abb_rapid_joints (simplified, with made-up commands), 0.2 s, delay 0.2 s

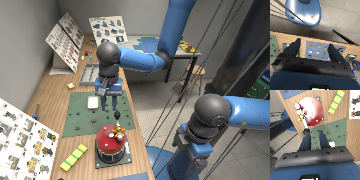R joints -30 1 114 3 -113 128, 384 -33 220, 1 6 -100, 99 -12 1, 30. L joints -10 -47 141 0 -94 10, 160 202 192, 0 0 -100, 0 100 0, 94. Torso joints 845. Base. Camera 407 399 645, -22 -76 -61, -97 21 9
T_ROB_R: MoveAbsJ [-29.5,0.7,114.0,2.6,-112.5,127.5], v10, fine, tool0;
T_ROB_R: g_MoveTo 30.2;
T_ROB_L: MoveAbsJ [-10.1,-46.8,140.7,0.0,-93.9,10.1], v10, fine, tool0;
T_ROB_L: g_MoveTo 94.0;
Set_torso [845.1];
Set_base [0.0,0.0,0.0];

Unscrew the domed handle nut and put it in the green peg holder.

T_ROB_R: MoveAbsJ [-42.1,3.2,107.9,0.1,-111.3,132.2], v300, fine, tool0;
T_ROB_L: MoveAbsJ [-10.4,-46.7,140.7,0.0,-94.1,10.4], v10, fine, tool0;
Set_base [-0.1,0.0,0.0];
